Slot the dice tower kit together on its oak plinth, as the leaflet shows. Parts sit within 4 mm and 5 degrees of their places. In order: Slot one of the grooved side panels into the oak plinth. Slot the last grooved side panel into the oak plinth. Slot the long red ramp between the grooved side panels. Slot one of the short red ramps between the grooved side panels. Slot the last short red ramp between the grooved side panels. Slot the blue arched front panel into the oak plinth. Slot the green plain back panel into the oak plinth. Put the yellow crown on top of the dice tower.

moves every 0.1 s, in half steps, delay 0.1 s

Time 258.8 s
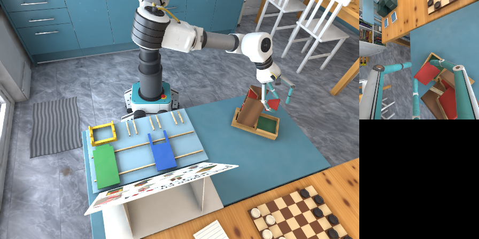C551 R614658405556582486423558526061t500468699i535521702m462508701e482582401

R508506518496472526500
R504504515498478520500
R503502512497486514500
R501500506
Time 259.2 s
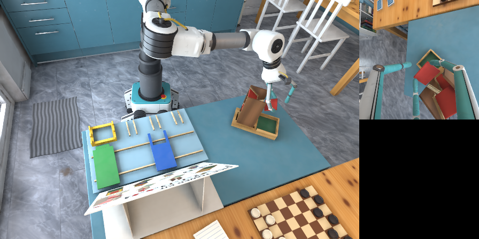C551 R614661408546588492413547513061t500468699i535521702m462508701e489589401

hold
R501498502
hold
hold
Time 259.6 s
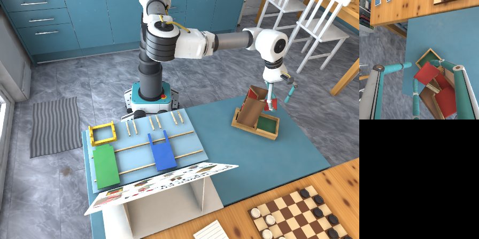C551 R615661408544589492411545511061t500468699i535521702m462508701e491592401

hold
R496496502500498500500
hold
hold
hold
